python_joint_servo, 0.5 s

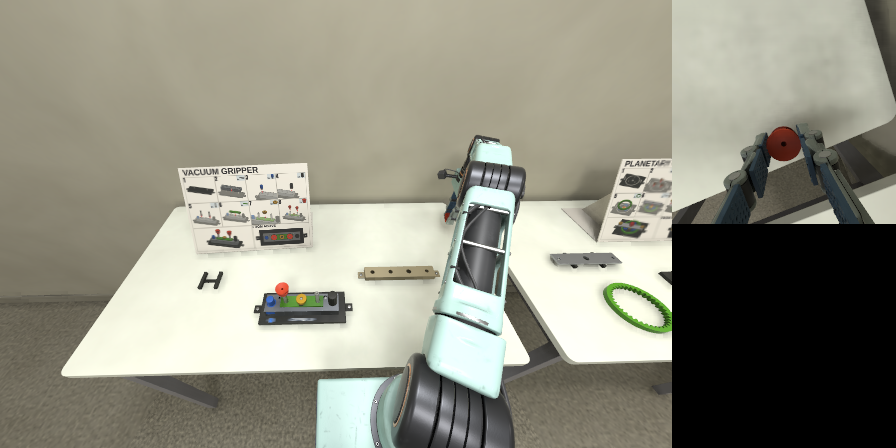R joints 26 68 -5 41 5 72 -110, 640 -322 60, 0 0 -100, 99 -17 0, 33. Torso joints 396. Base. Camera 1 133 675, 70 -2 -71, -2 -100 0
arm.servo_j([0.453, 1.179, -0.096, 0.711, 0.096, 1.250, -1.921])
arm.gripper.move(0.033)
torso.move(0.396)
base.move(0.000, 0.000, 0.000)

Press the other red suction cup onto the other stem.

arm.servo_j([0.349, 0.879, -0.129, 1.195, 0.108, 1.078, -1.892])
arm.gripper.move(0.000)
